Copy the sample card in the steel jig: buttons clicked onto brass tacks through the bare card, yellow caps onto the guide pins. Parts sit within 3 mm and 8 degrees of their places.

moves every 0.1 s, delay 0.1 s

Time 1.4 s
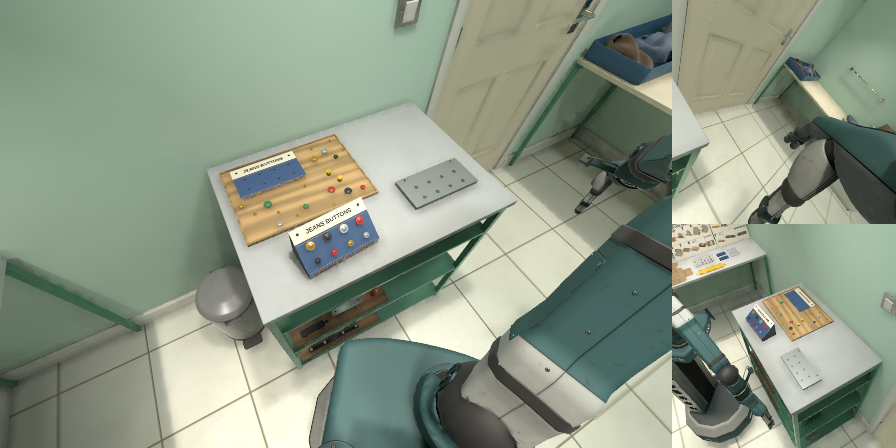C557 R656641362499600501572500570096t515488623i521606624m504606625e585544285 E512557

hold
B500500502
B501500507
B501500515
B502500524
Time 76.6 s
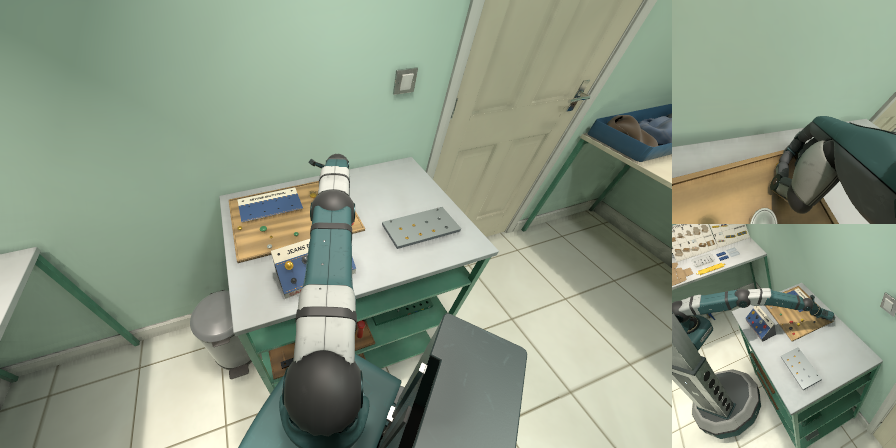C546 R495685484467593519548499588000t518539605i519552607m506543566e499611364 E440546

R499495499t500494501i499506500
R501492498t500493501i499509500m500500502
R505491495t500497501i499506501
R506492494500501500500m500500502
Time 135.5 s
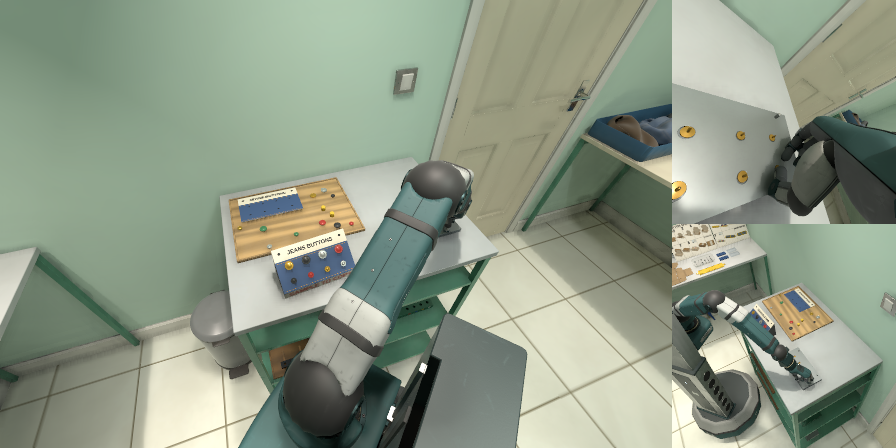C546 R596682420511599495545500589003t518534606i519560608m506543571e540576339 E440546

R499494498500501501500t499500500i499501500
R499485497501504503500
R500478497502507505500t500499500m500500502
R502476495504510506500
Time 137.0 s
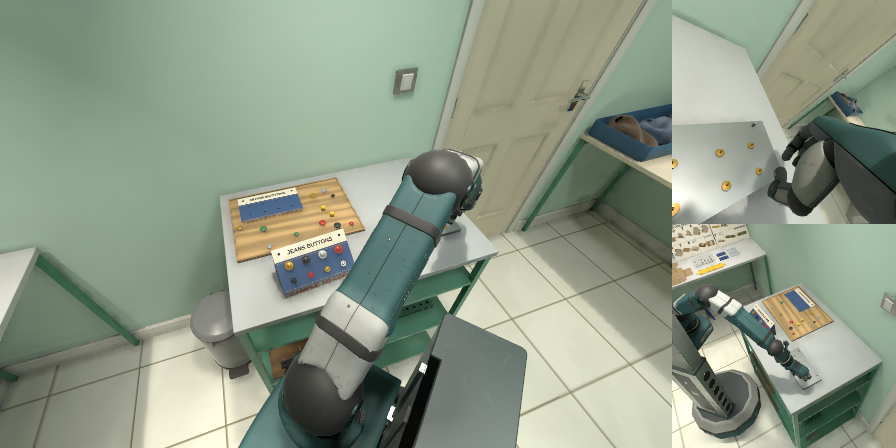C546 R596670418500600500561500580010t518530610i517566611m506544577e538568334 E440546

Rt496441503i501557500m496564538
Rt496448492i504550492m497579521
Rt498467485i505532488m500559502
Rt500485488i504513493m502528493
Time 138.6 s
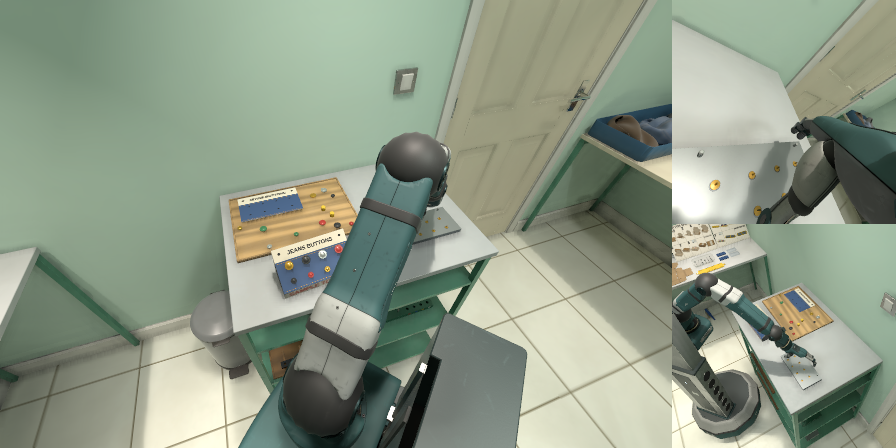C546 R566670423501600500545499589096t515469612i521626610m504627611e525561336 E440546

R442499512499489500500i500496504m500496504
R442499511500489499500i500495504m500495504
R441499510500488499500t500502501i500497502m500497502
R441500510500488499500t500502501
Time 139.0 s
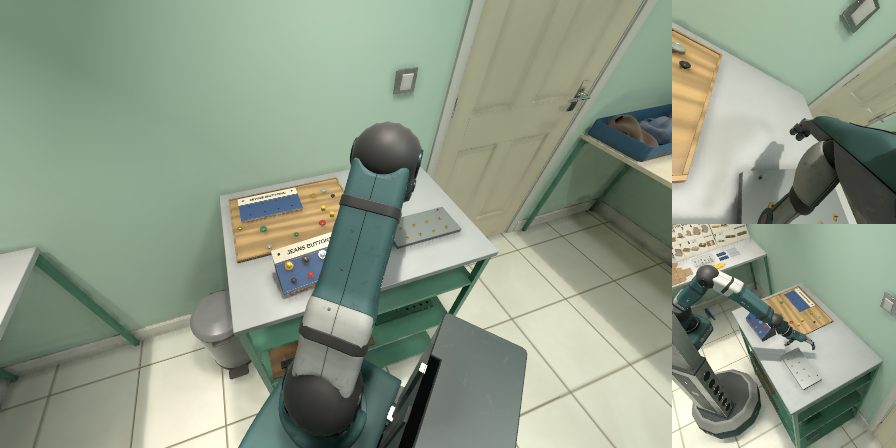C546 R543670427502600500530499595096t515471613i521620615m504622616e516558337 E440546

R441501511500488499500
R441501511500488499500t500502501
R441500511500488499500t500501501
R441500511500488499500t500497498i500499500
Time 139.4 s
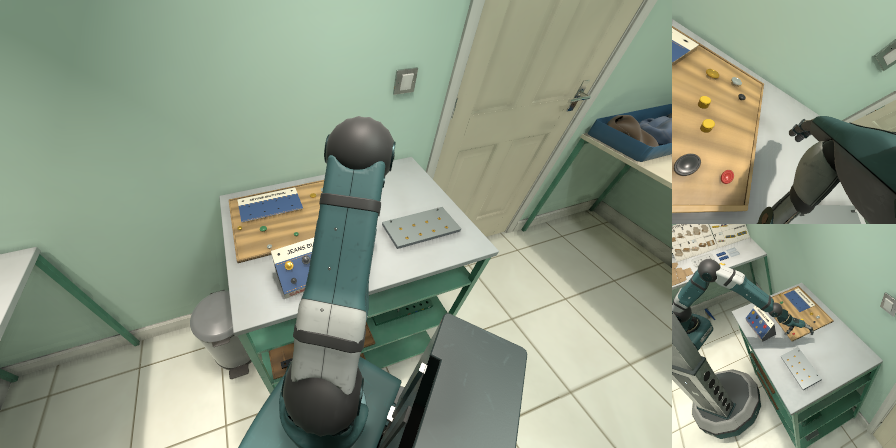C546 R520670432504600501513499599096t515474614i521619616m504620617e507557339 E440546

R440500511500488500500t499500500i500497501m500498500
R441499511500488500500t500500501i500501500m499500500
R441499511501488499500t500501501i500499501m500499501
R441499511501488499500t500502501i500498501m500499501
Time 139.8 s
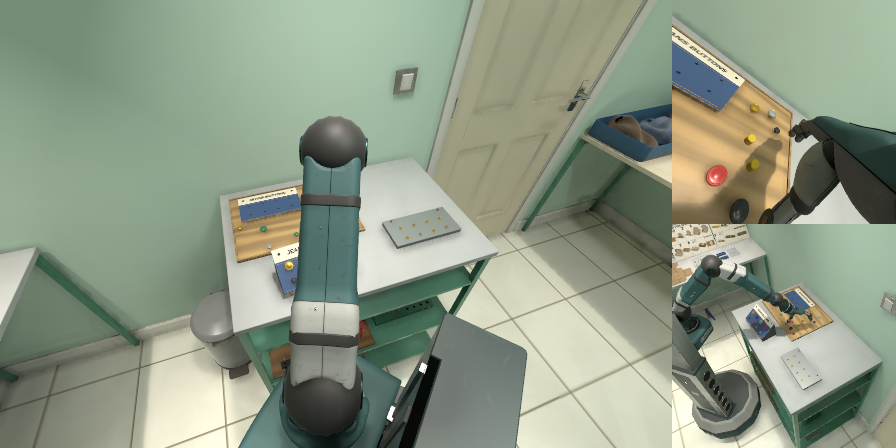C546 R497670436505600502495499600096t515473615i521619616m504620617e497559341 E440546

R441500511501489500500t500501500i500501499m500501500
R441500511500489500500i500502499m500501500
R442500510500489500500
R442499509501490500500
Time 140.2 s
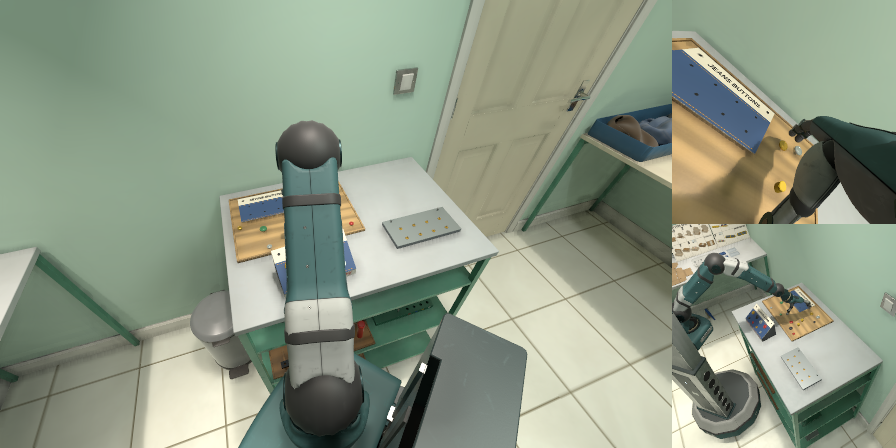C546 R474670441506600503480499598096t515475615i521619616m504620617e488562344 E440546

R443499509501490500500
R444500510501490500500
R446501510500491500500
R451503509500492500500
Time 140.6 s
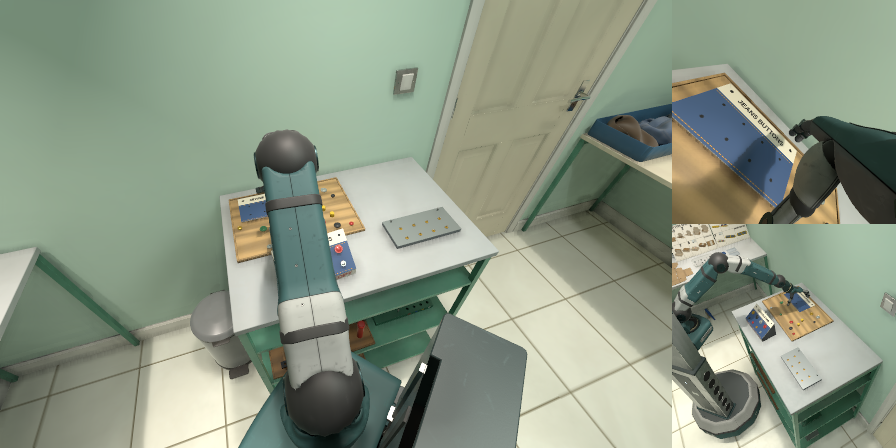C546 R451670445507600504466499594096t515475615i521619616m504620617e479568346 E440546

R459506507501494500500
R468511505501496501500
R478513503501497501500
R488514501
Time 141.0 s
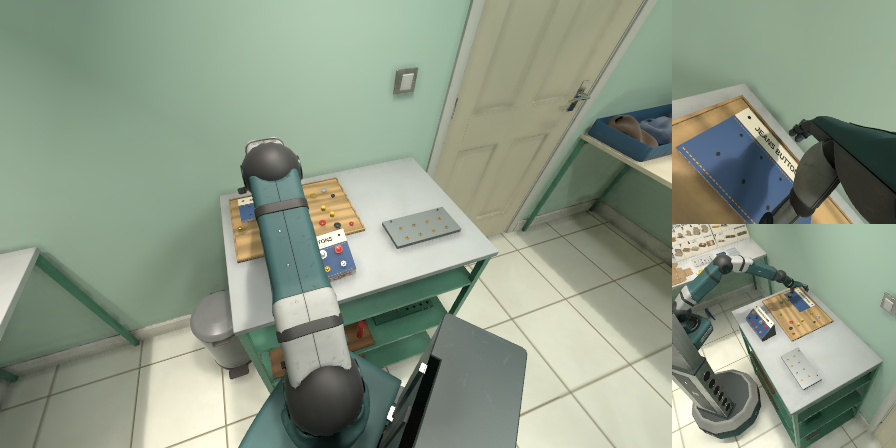C546 R438674448506600505460498592096t515475615i521619616m504620617e473575349 E440546

R494511500500499500500
hold
R499501500
hold
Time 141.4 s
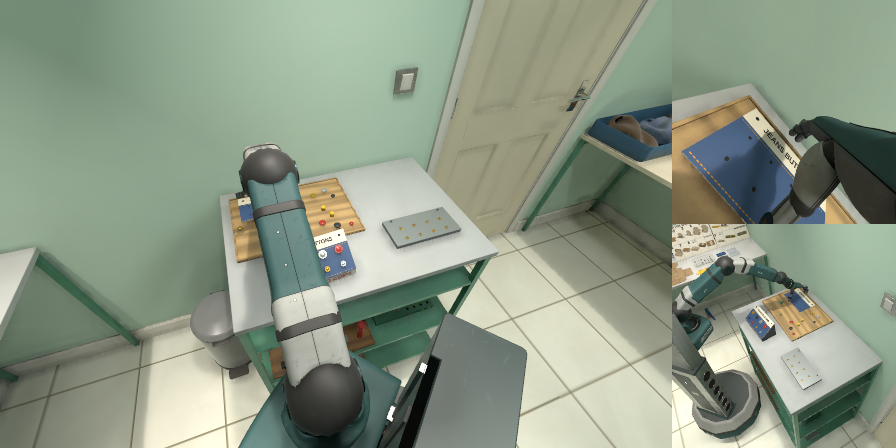C546 R436676448506600505459498591096t515475615i521619616m504620617e472577350 E440546

hold
R500500500
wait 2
R499506500
R498512500
R498513499
R500510499
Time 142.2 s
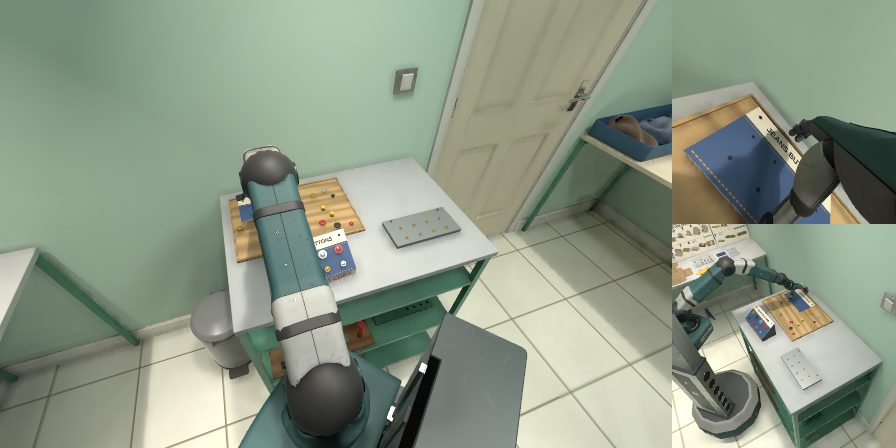C546 R436680448506600505459498591096t515475615i521619616m504620617e471579351 E440546

R501505497
R502502495
R501500494
R501500495
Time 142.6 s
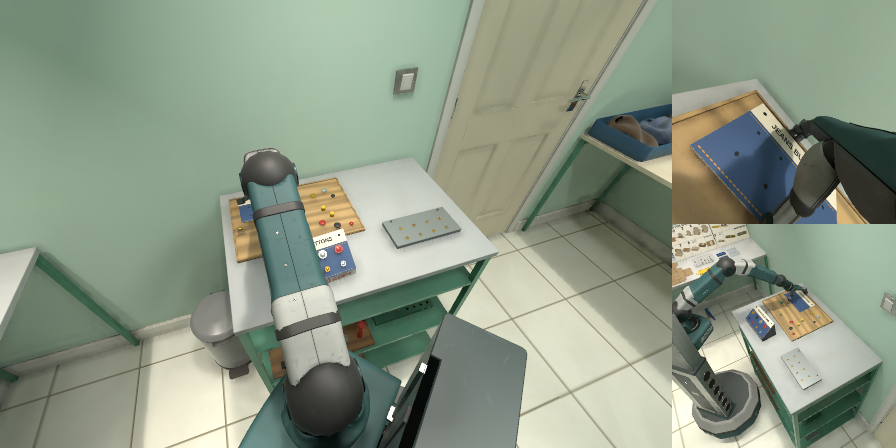C546 R436681446506600505459498591096t515475615i521619616m504620617e471578351 E440546

R501501498
R500502501
hold
R500502501
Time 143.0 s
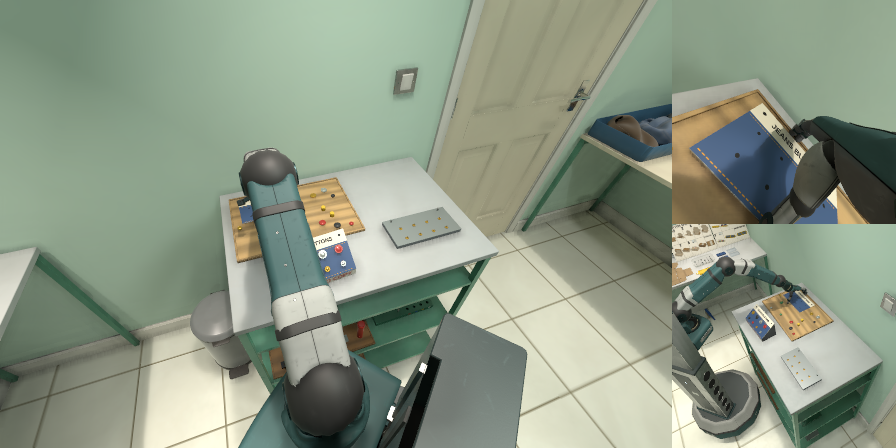C546 R436682446506600505459498591096t515475615i521620616m504620617e471578351 E440546

hold
Rt500504503i500494504m500494504
Rt500505503
Ri500494504m500494504
